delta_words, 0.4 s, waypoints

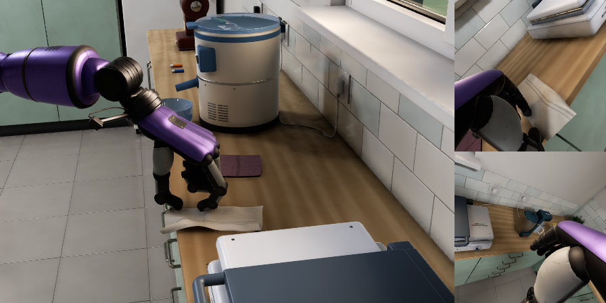R -273 230 411, 0 100 0, 81 0 -59, 168, tips 26 -19 216, 37 182 218, 7 183 219, -22 184 213, -49 181 180. L -103 673 1211, 2 100 -1, -97 3 25, 16, tips 30 -51 196, 30 -112 197, 11 -76 130, -17 -70 116, -37 -69 104. Camera 1556, -1 40 92, 100 3 0

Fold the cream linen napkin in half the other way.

R right 0 L right 1 down 5 away 3 tipaway 1 ccw 6 open 11t499507501i498492502m499500500r500500500l500500500
